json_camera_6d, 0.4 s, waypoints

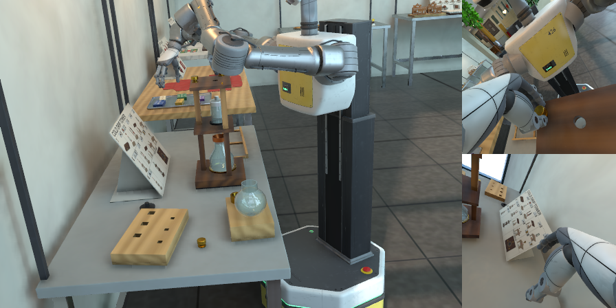R -272 -321 2076, 7 93 35, -64 31 -70, 89, tips 10 -1 133, 26 104 135, 7 104 135, -11 44 71. L -38 -317 1763, 7 93 36, -91 21 -35, 18, tips 16 -32 134, 25 -66 135, 7 -68 135, -11 -47 60. Base. Camera 727, -7 -93 -35
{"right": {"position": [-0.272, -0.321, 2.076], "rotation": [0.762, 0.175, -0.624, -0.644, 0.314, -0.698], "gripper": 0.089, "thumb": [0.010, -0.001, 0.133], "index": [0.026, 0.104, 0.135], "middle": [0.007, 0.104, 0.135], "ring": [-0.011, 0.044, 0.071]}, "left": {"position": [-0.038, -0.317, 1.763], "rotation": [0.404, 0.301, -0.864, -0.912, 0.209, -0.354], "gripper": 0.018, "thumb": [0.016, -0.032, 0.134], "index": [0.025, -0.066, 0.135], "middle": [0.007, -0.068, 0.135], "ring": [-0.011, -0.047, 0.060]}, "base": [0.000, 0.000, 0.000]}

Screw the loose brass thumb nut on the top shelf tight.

{"right": {"position": [-0.272, -0.321, 2.077], "rotation": [0.762, 0.175, -0.624, -0.643, 0.314, -0.698], "gripper": 0.089, "thumb": [0.010, -0.001, 0.133], "index": [0.026, 0.104, 0.135], "middle": [0.007, 0.104, 0.135], "ring": [-0.011, 0.044, 0.071]}, "left": {"position": [-0.038, -0.320, 1.764], "rotation": [0.594, 0.245, -0.766, -0.801, 0.269, -0.535], "gripper": 0.018, "thumb": [0.016, -0.031, 0.134], "index": [0.025, -0.067, 0.135], "middle": [0.007, -0.068, 0.135], "ring": [-0.011, -0.046, 0.061]}, "base": [0.000, 0.000, 0.000]}
